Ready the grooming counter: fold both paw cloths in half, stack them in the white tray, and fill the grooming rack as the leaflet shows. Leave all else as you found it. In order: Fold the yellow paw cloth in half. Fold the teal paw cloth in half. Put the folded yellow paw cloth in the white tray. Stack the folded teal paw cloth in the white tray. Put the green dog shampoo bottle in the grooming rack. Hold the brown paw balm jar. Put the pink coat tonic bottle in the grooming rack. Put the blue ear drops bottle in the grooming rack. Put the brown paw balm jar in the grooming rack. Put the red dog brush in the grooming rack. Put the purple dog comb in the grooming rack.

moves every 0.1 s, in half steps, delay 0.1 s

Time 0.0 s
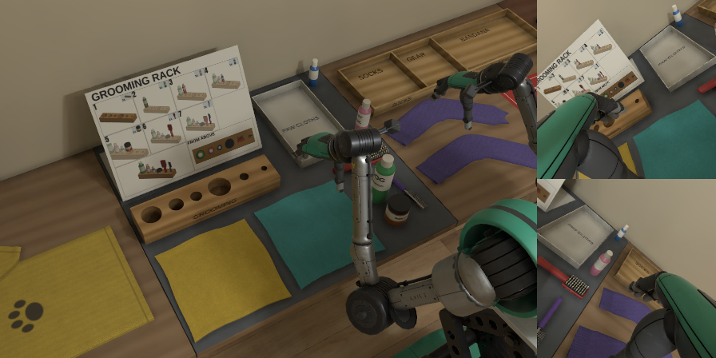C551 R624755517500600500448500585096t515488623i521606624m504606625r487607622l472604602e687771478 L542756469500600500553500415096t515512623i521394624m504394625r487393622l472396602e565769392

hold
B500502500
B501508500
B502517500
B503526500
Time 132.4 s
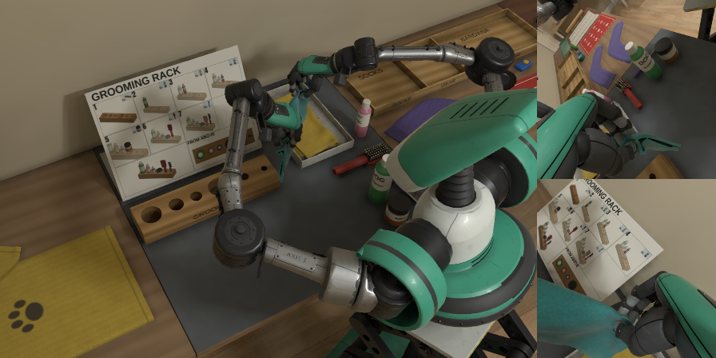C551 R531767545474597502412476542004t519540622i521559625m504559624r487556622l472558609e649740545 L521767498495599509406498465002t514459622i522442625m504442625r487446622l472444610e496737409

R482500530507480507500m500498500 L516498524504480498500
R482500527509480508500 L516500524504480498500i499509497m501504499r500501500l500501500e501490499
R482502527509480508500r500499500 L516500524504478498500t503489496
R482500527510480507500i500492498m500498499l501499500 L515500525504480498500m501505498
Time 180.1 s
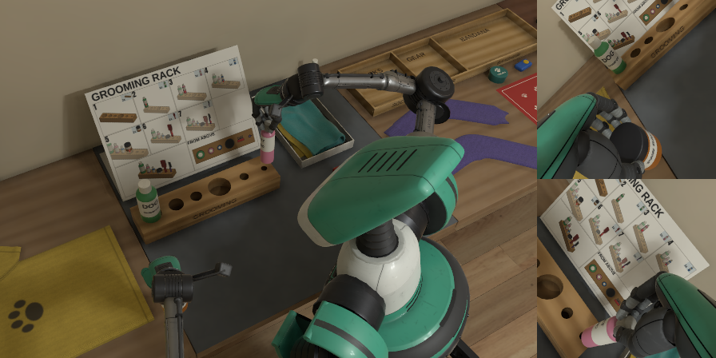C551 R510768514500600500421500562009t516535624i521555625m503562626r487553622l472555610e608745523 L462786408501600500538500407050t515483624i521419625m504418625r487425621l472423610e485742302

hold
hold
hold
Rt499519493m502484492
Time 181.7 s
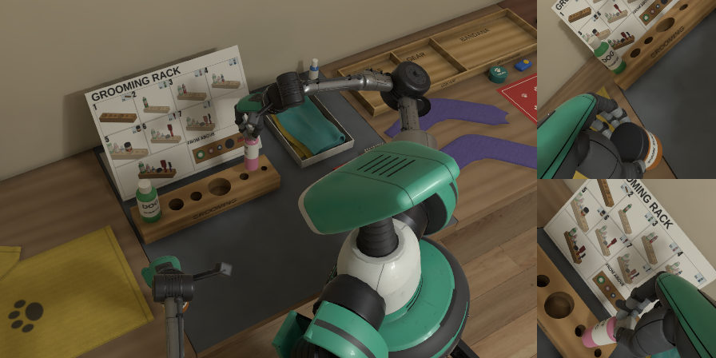C551 R497768506500600500426500567010t515534624i521555625m504562626r487553622l472555610e590743525 L462786408500600500538500407050t516483624i521419625m504418625r487426622l472423610e485742302

R443500467502510501500
R443500467500508500500e427486493 Lr500499500
R443500467500508500500
R443498467502508501500
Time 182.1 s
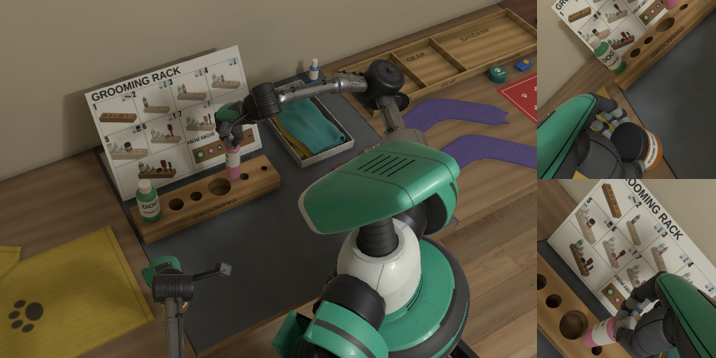C551 R486768500501600500429500571009t515534624i521555625m504562626r487553622l472555610e578742524 L462785408501600500538500407050t516483624i521419625m504418625r487425622l472423610e485741302

R443502467500510500500 Lr500502499
R440498468499510502500
R442500469499510502500
R443500470502508501500e437488473
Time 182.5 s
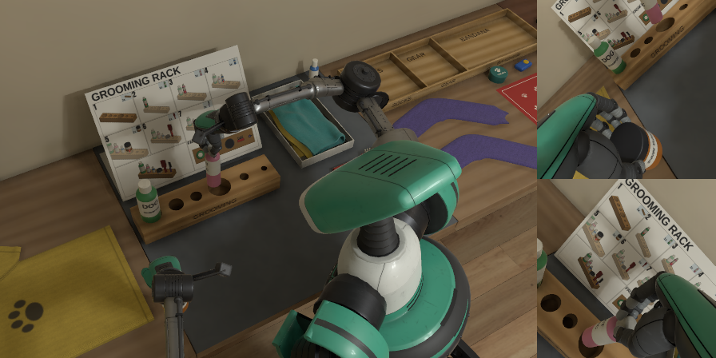C551 R475768493500600500434500575009t515534624i521555625m504562626r487553622l472555610e563740520 L462786408501600500538500407050t516483624i521419625m504418625r487426622l472423610e485741302

R444502468502508501500
R443502467504510500500
R442504469506512499500
R447510472508510498500
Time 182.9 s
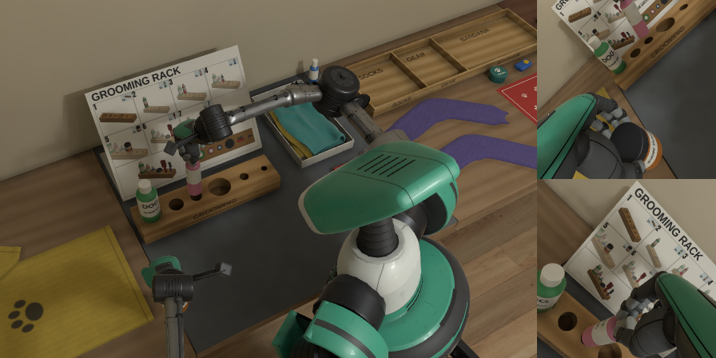C551 R463769486501600502440499580009t515534624i521555625m504562626r487553622l472555610e550738513 L462786408500600500538500407050t516483624i521419625m504418625r487426622l472423610e485742302

R453514473508508498500
R466516479507504500500
R476518485504502500500 Lt500475494
R486516492
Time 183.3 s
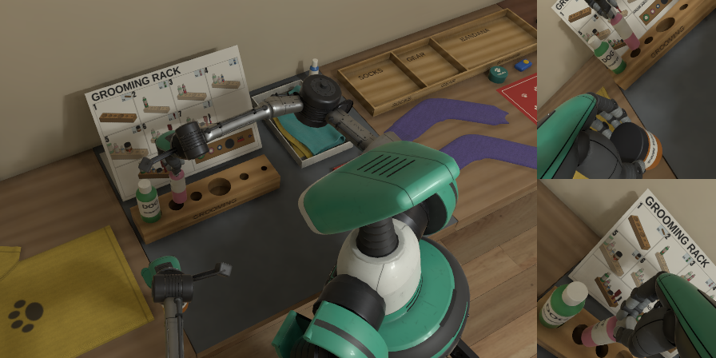C551 R454772481502600506444496582009t515534624i521555625m504562626r487553622l472555610e539738505 L461786408501600500538500407050t516483624i521419625m504418625r487426622l472423610e485741302

R491514495
hold
Ri500495499
hold
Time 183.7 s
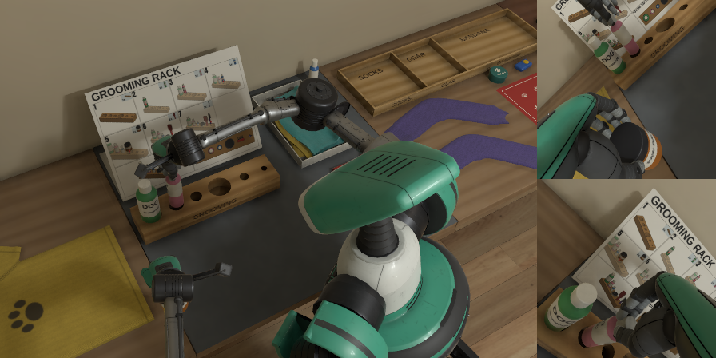C551 R452775480502600507444496583009t515534624i521555625m504562626r487553622l472555610e537739503 L462786408501600500538500407050t515483624i521419625m504418625r487425622l472423610e485741302

hold
hold
hold
R501498498
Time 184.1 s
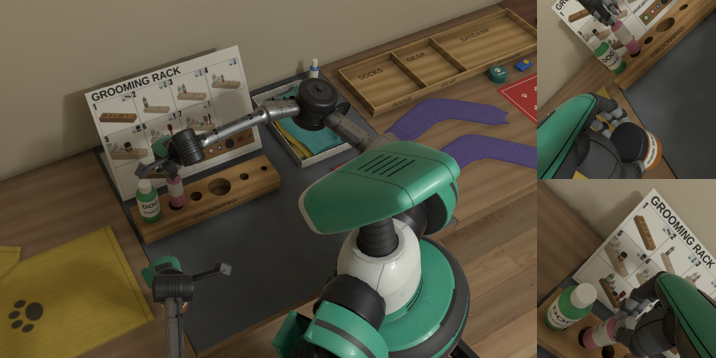C551 R453775480502600507444495582009t515534624i522555625m504562626r487553622l472555610e537739503 L462786408501600500538500407050t515483624i521419625m504418625r487425622l472423610e485741302

R499498497e499492497
hold
hold
hold
hold
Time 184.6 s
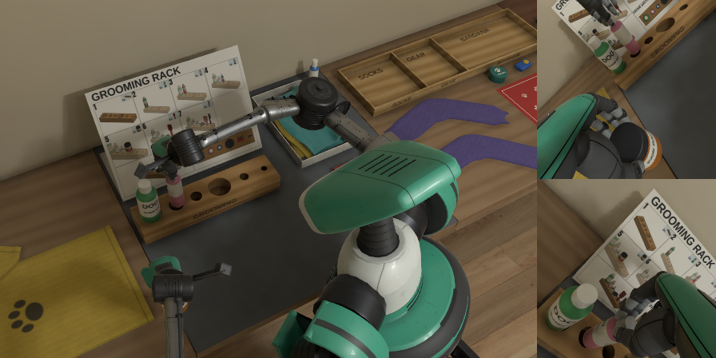C551 R452775480502600507444495583009t515534624i522555625m504562626r487553622l472555610e537738503 L462786408501600500538500407050t515483624i521419625m504418625r487425622l472423610e485741302

R500498500499500502500
R500500500498500503500
R500500500497500505500
R500502500
R499502502
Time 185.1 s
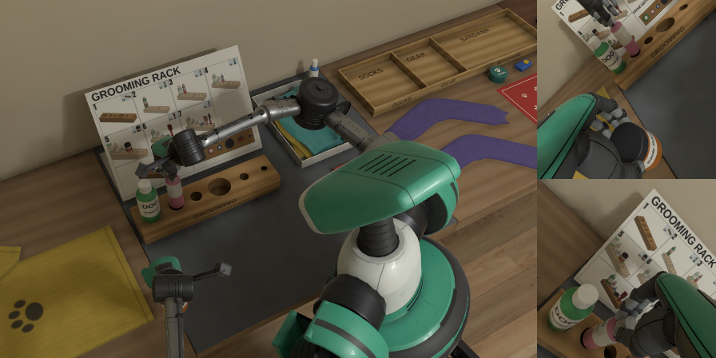C551 R452775480500600506444495583009t515534624i522555625m504562626r487553622l472555610e537739504 L462786408501600500538500407050t515483624i521419625m504418625r487425622l472423610e485741302

R500504500
R500506500
R502508501
R502510501
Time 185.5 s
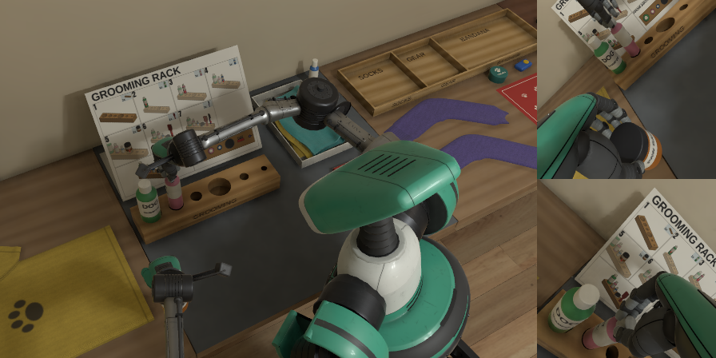C551 R452777480500600505444496583009t515534624i522555625m504562626r487553622l472555610e537739504 L462786408501600500538500407050t515483624i521419625m504418625r487425622l472423610e485741302

R502510501
R500510500
R501508498
R501510498
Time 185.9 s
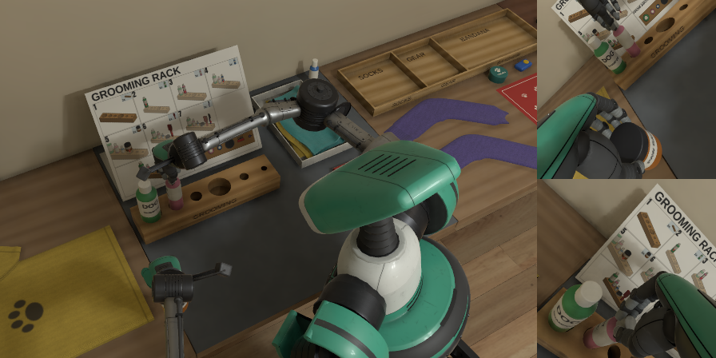C551 R452779480500600505444496583009t515534624i522555625m504562626r487553622l472555610e537741504 L462786408501600500538500407050t515483624i521419625m504418625r487425622l472423610e485741302

R501510498
R500510500
R500510500
R500510500
